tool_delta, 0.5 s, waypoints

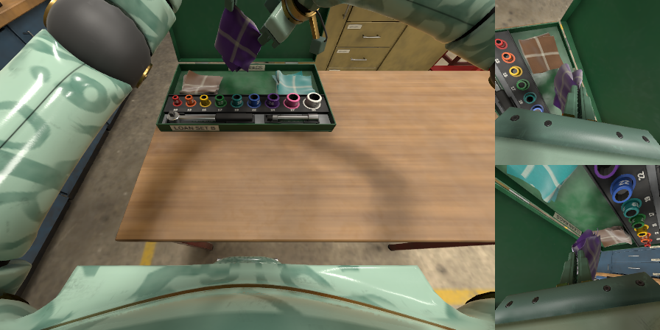R 44 205 494, -39 69 61, -55 36 -75, 4. L -39 146 526, -17 84 52, 55 -36 75, 3. Base. Head 0 60. Camera 384, 0 87 50, 100 0 0

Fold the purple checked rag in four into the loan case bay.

R497527493503490522546 L497493486503510522497 B500500500
